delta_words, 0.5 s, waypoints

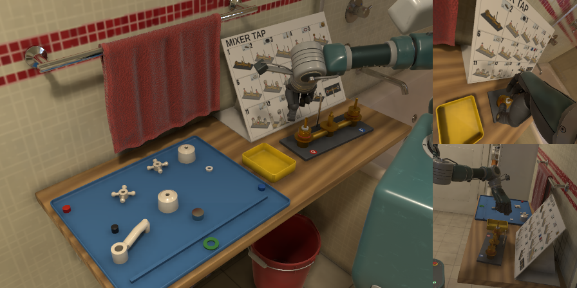R 199 575 958, -1 100 0, 13 0 99, 16, tips 17 25 106, 17 69 107, 6 43 74, -10 40 66, -22 39 59. Base. Camera 698, 0 57 82, 100 -1 0

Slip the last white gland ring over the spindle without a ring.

R left 186 down 41 near 71 tipaway 0 open 1t500500500i500500500m500500500r500500499l500500500 B500500500
